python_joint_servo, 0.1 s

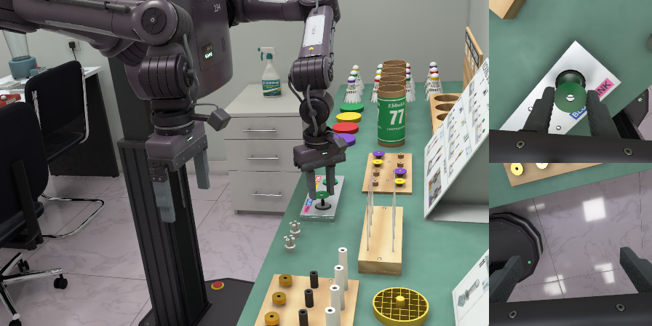R joints 26 116 -32 111 -78 20 101, 321 -516 233, 0 0 -100, 0 -100 0, 110. L joints 90 -10 -112 74 -69 5 129, 426 -107 54, 0 0 -100, -72 -69 0, 35. Torso joints 730. Camera 771 -1191 618, -41 83 -38, 91 40 -11
right.servo_j([0.452, 2.019, -0.566, 1.941, -1.354, 0.346, 1.757])
right.gripper.move(0.110)
left.servo_j([1.562, -0.168, -1.957, 1.294, -1.198, 0.093, 2.246])
left.gripper.move(0.035)
torso.move(0.730)

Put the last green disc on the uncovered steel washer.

right.servo_j([0.453, 2.020, -0.569, 1.940, -1.351, 0.346, 1.755])
left.servo_j([1.557, -0.172, -1.969, 1.286, -1.184, 0.094, 2.243])
left.gripper.move(0.026)
torso.move(0.731)
